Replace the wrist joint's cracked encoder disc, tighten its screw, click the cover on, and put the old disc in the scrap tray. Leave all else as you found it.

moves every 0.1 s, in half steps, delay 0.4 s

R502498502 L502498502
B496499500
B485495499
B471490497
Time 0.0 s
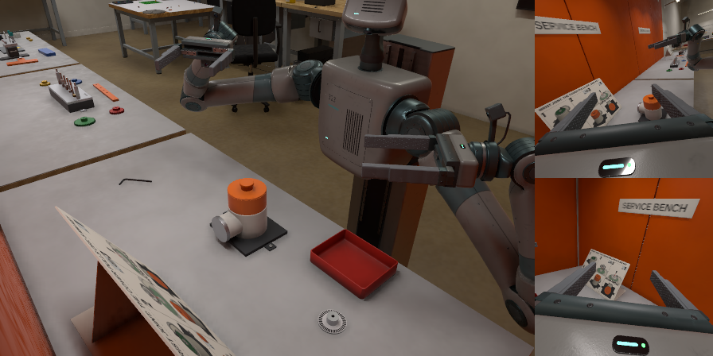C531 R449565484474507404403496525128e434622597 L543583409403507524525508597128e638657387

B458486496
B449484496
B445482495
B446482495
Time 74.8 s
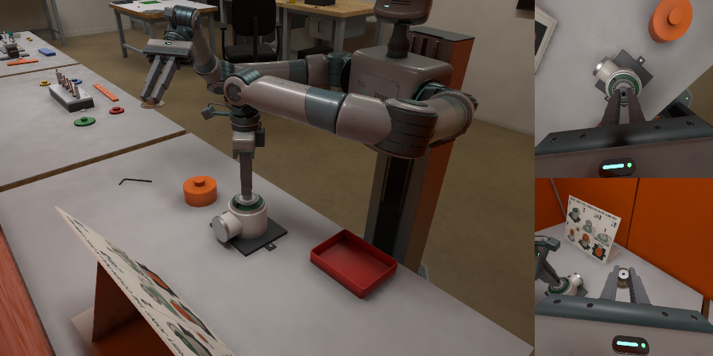C531 R426584483475556421405500530021e459605596 L487634455500600501492499600016e564573419

L504498502500350500500
L504498502500350500500
L502496502500348500500
L502498500502348500500
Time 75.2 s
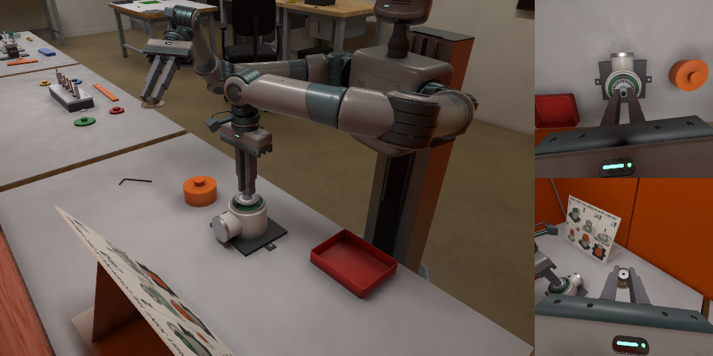C531 R426584483475556421405500530021e459604596 L486634455499600501421499562016e565569420

L502498500502356500500e496472514
L502498500502396500500
L502498502500440500500
hold
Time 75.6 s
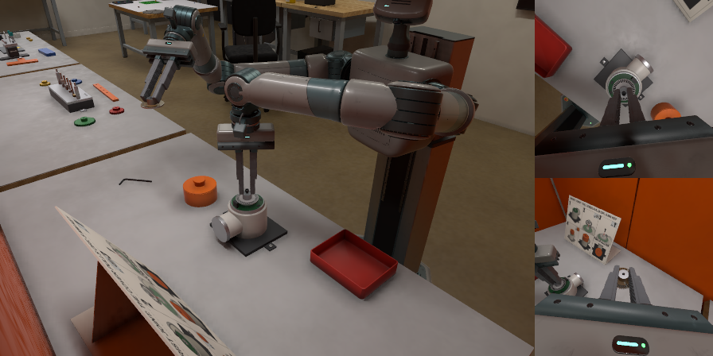C531 R426584483475556421405500530021e459605596 L487634455499600500401499484016e566565421

L502498502
hold
hold
L504496500500546500484
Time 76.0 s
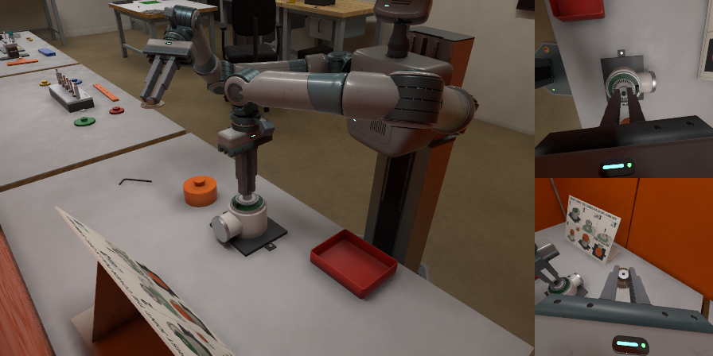C531 R426584483475556421405500530021e459604596 L487634455499600500430500428016e566561422

L504496498500592500500
L504498498500630500500
L504498498500644500500
L504498498500648502500
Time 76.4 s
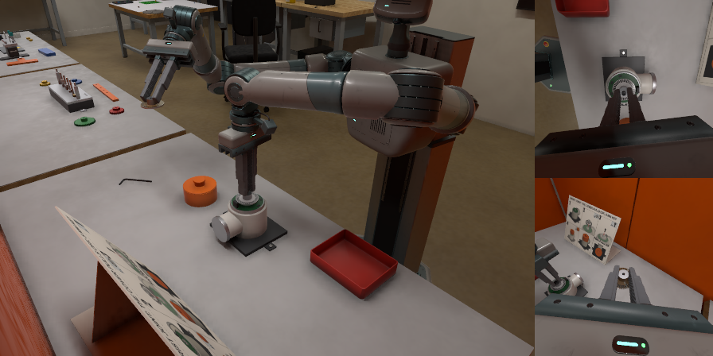C531 R426584483475556421405500530021e459604596 L487634455499600500432499426016e566560423

L502498498500650502500
L502498498498650502500
L502498498498650502500
L502498500498650502500e496522496
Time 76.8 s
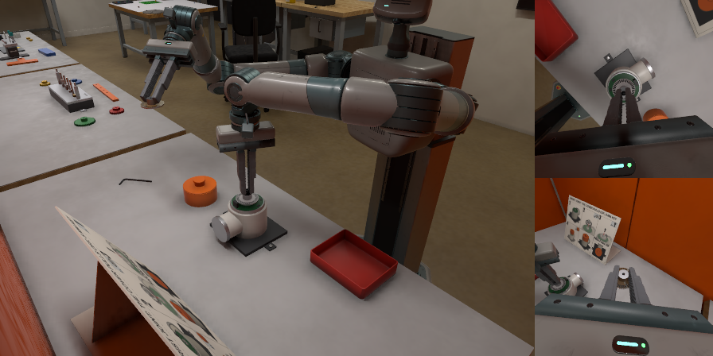C531 R426584483475556421405500530021e459604596 L487634455500600500403500475008e566564421

L502498500500650502500
L502498500500650502500
L502498500500650502500
L502498500498650502500
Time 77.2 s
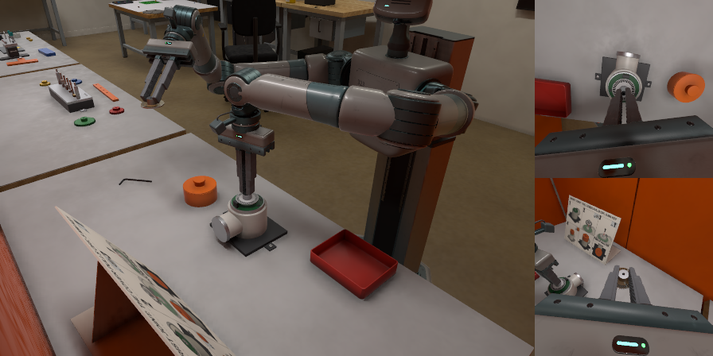C531 R426584483475556421405500530021e459604596 L487634455500600501422499562008e565569420

L502498500498650502500
L502498500498650500500
L502498500500650500500e492520500
L502498500500650500500
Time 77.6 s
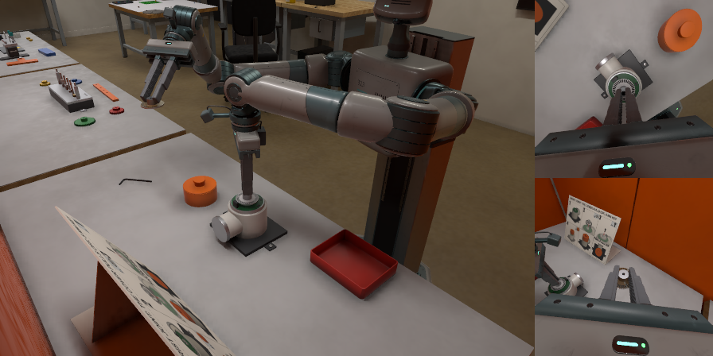C531 R426584483475556421405500530021e459605596 L487634455500600501493499600008e565572419

L502498500500652500500
L502498500498652500500
L502498500498652502500
L502498500498650502500e492512502
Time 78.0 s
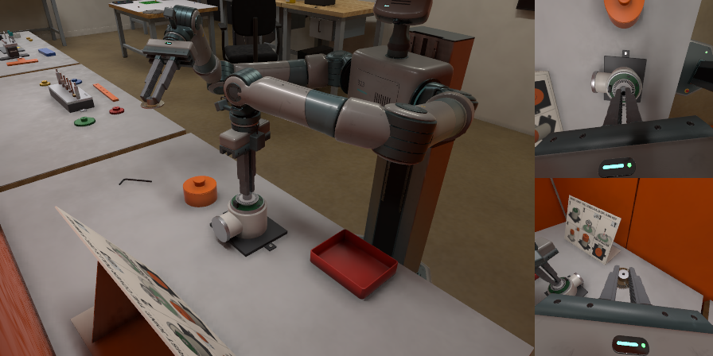C531 R426584483475556421405500530021e459604596 L487634455500600500560500580008e564576419

L504498500500650500500
L504498500500650500500
L504498500500650500500
L504498500498650500500
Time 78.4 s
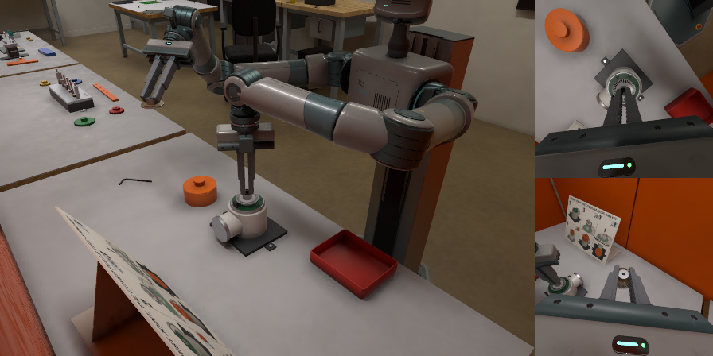C531 R426584483475556421405500530021e459604596 L487634455500600500600500499008e563579418

L504498500498650500500
L504498500498650502500
L504498500498644500500e494512502
L504498500500606500500
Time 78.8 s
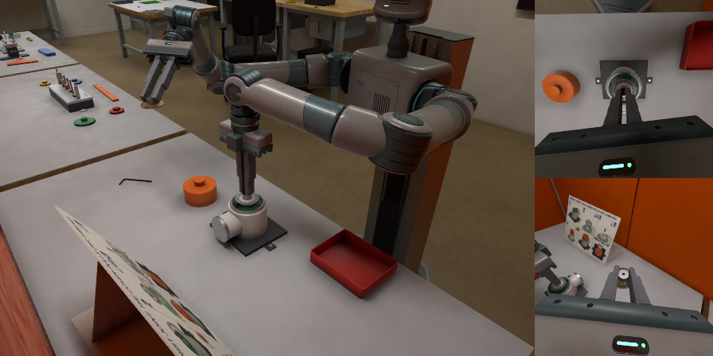C531 R426584483475556421405500530021e459604596 L487634455500600500567500426008e563581418

L504498500500554500514
L504498500500480500507
L504498500500418500500
L502498500500376500500
